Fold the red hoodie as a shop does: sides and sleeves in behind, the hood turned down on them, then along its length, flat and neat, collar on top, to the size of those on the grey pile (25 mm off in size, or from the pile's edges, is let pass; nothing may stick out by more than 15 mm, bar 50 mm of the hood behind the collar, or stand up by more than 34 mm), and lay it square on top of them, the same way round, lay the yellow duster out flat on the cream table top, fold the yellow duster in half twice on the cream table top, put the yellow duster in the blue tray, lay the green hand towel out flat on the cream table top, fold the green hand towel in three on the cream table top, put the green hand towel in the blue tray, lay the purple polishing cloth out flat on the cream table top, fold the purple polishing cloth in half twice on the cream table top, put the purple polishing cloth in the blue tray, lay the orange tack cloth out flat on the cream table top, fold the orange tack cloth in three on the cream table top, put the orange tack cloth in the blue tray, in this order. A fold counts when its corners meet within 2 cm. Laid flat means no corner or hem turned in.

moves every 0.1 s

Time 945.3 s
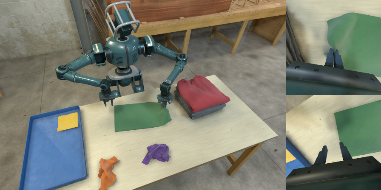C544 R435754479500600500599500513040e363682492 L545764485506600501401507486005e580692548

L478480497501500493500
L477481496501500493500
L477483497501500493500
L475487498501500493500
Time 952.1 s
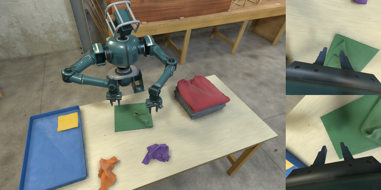C544 R449755480499600500600501495044e375682484 L523749458500600500404500472041e555689525

R531503502499511500500 L530495504500491499500
R531503501500510500500 L531495504500491500500
R532503500500510500500 L530496504500491500500
R534504500500511500500 L525498504500492500500
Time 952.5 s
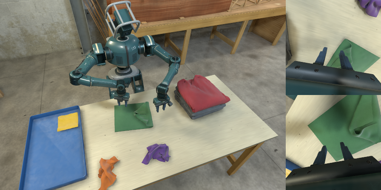C544 R462756481499600500598501481044e389684479 L535747460500600500408500460041e563688530

R535504500500511500500e536502492 L520500503500492500500
R535505500500511500500 L517500503500491500500
R536506500500511500500 L516500503500491500500
R537506500501511501500 L517500503500492500500
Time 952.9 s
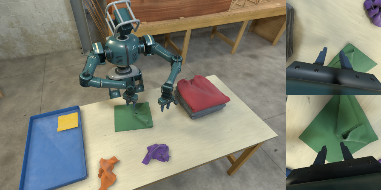C544 R478758481498600501593502464044e406686476 L543747462500600500414500449041e567688533

R536505499501511501500 L517499503500492500500
R536505500500511500500 L517499503500492500500
R535506500500511500500 L516499502500492500500
R531511499500508500500 L510499501
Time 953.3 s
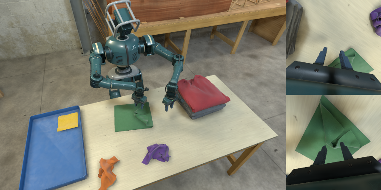C544 R496762481497600503585504447044e422689478 L551746463500600500422500438041e570687536

R528516499500506500500
R527519499500506500500
R525518499499505500500
R515511500499503500500
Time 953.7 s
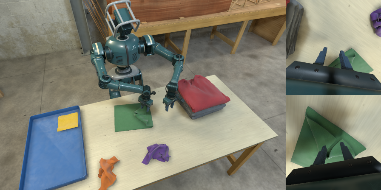C544 R507769481496600503580505441044e435695482 L551746463500600500422500438041e570687536

R505503500
hold
hold
R500504500500494500503
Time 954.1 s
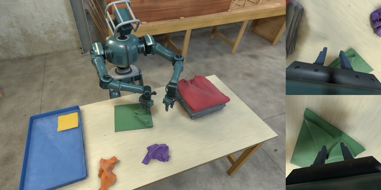C544 R507770481496600502581504441044e437695482 L551746463500600500422500438041e570687536

R501509500500488500500
R502511501501487500497
R502510502501487500500
R501510501500487500500
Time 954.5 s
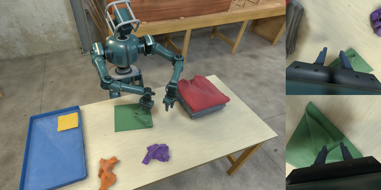C544 R508774482496600503591505459042e438698483 L551746463500600500422500438041e570687536

R500511500500488500500
R500516500500492500500
R500519500
R500513500
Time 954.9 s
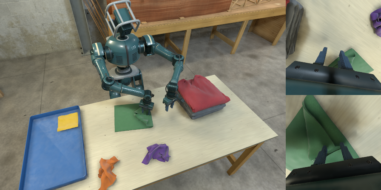C544 R508781482495600502595505468042e439701485 L551746463500600500422500438041e570687536

hold
hold
R500500500
R500501500
R500502500
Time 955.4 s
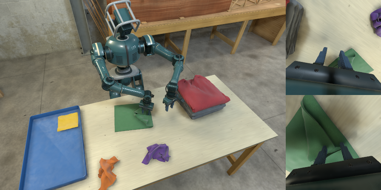C544 R508782482495600502594505468042e440702485 L551746463500600500422500438041e570687536

R500502500
R500502500
R500503500
hold
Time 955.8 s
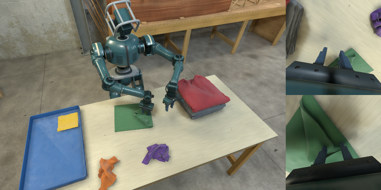C544 R508782482495600502594505468042e440702485 L551746463500600500422500438041e570687536

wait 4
R500502500
R499502500500500499493
R498502501500500500500
R498502501500500501490
R498502501
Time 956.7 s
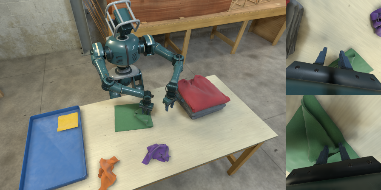C544 R507783482495600502594505468033e439702485 L551746463500600500422500438041e570687536

R497502501500500500493
R497502501
R497502501500500500496
R497502501500500501500
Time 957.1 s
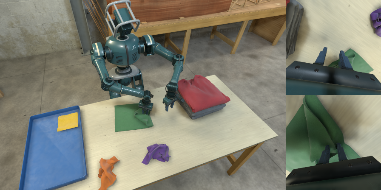C544 R506783482495600502594505468023e438702484 L551746463500600500422500438041e570687536

R497502501500500501494
R497502501
R497502501501500501495
R496502501
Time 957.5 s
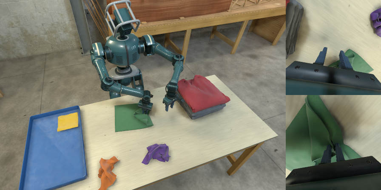C544 R505783483494600502594507468014e438702484 L551746463500600500422500438041e570687536

R497502501500500501495
R497502501
R497502501500500501495
R496502501
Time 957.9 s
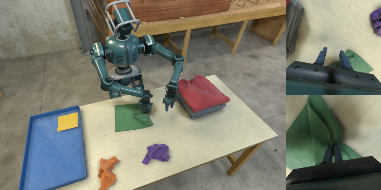C544 R504782483493600502594508468007e438702484 L551746463500600500422500438041e570687536

R496502500
hold
R498502500501500501500
hold
